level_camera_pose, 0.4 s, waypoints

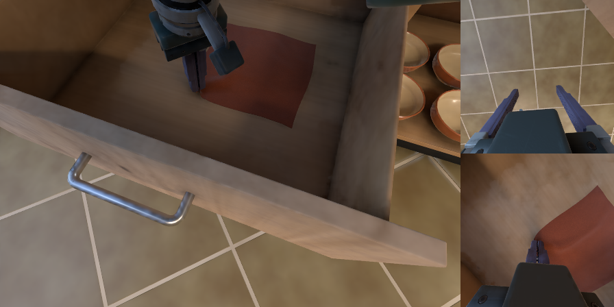R -57 305 262, -7 99 14, 89 0 45, 2. L -285 241 -103, 0 100 0, 91 0 42, 80. Camera 638, 0 92 39, 100 0 0
R486576315493599514589500545002 L429560224500600500591500542080

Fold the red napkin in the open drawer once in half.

R481576313492598516589500546000
